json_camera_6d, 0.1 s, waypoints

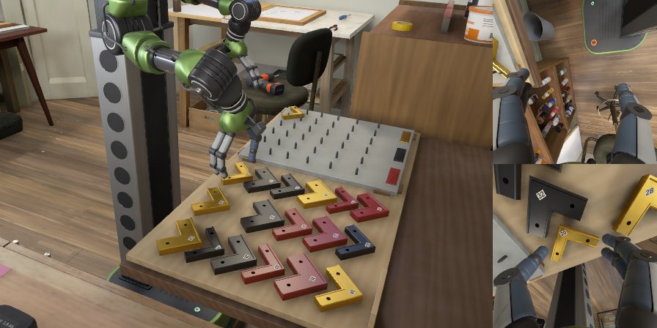R -22 -2 990, -3 88 48, -71 32 -63, 80, tips 0 -49 145, 12 48 147, -12 48 147. L -21 -266 1427, 16 94 29, -77 -7 63, 126, tips 0 75 145, 12 -74 147, -12 -74 147. Base. Camera 1420, 3 -88 -48
{"right": {"position": [-0.022, -0.002, 0.990], "rotation": [0.702, 0.360, -0.615, -0.712, 0.318, -0.626], "gripper": 0.080, "thumb": [0.000, -0.049, 0.145], "index": [0.012, 0.048, 0.147], "middle": [-0.012, 0.048, 0.147]}, "left": {"position": [-0.021, -0.266, 1.427], "rotation": [-0.617, 0.326, -0.717, -0.771, -0.066, 0.633], "gripper": 0.126, "thumb": [0.000, 0.075, 0.145], "index": [0.012, -0.074, 0.147], "middle": [-0.012, -0.074, 0.147]}, "base": [0.000, 0.000, 0.000]}

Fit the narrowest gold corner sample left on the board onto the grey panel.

{"right": {"position": [-0.022, 0.003, 0.993], "rotation": [0.697, 0.363, -0.618, -0.716, 0.315, -0.623], "gripper": 0.085, "thumb": [0.000, -0.052, 0.145], "index": [0.012, 0.050, 0.147], "middle": [-0.012, 0.050, 0.147]}, "left": {"position": [-0.021, -0.266, 1.426], "rotation": [-0.616, 0.329, -0.716, -0.770, -0.062, 0.635], "gripper": 0.126, "thumb": [0.000, 0.075, 0.145], "index": [0.012, -0.074, 0.147], "middle": [-0.012, -0.074, 0.147]}, "base": [0.000, 0.000, 0.000]}
